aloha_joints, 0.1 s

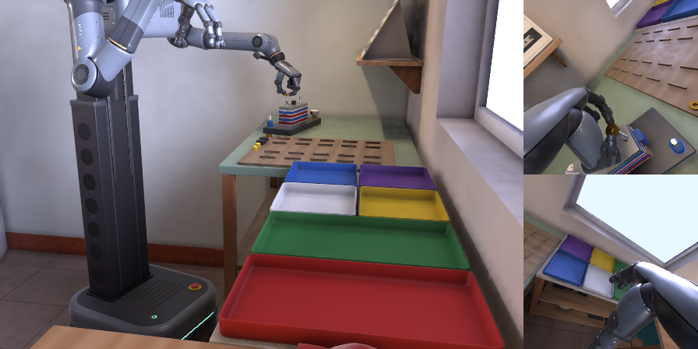R joints 11 18 -3 143 14 -115 20, 454 -247 1162, 0 0 -100, 100 0 0, 96, tips 17 -13 122, 29 106 123, 6 107 125, -18 107 121. L joints -41 41 22 122 54 -52 -9, 343 497 939, 0 0 -100, -100 4 0, 7, tips 17 -29 108, 25 -60 109, 6 -44 65, -13 -42 59. Torso joints 786. Base. Camera 1195 -1297 1198, -46 85 -28, 88 48 0
[-0.715, 0.723, 0.379, 2.135, 0.948, -0.906, -0.149, 0.07, 0.017, -0.029, 0.108, 0.025, -0.060, 0.109, 0.006, -0.044, 0.065, -0.013, -0.042, 0.059, 0.200, 0.315, -0.051, 2.502, 0.253, -2.010, 0.347, 1.00, 0.017, -0.013, 0.122, 0.029, 0.106, 0.123, 0.006, 0.107, 0.125, -0.018, 0.107, 0.121, 0.786, 0.000, 0.000, 0.000]

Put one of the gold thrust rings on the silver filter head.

[-0.716, 0.721, 0.377, 2.136, 0.944, -0.905, -0.148, 0.00, 0.018, -0.032, 0.106, 0.025, -0.057, 0.108, 0.006, -0.044, 0.065, -0.013, -0.042, 0.059, 0.200, 0.315, -0.050, 2.502, 0.253, -2.009, 0.346, 1.00, 0.017, -0.013, 0.122, 0.029, 0.106, 0.124, 0.006, 0.107, 0.125, -0.018, 0.107, 0.121, 0.786, 0.000, 0.000, 0.000]
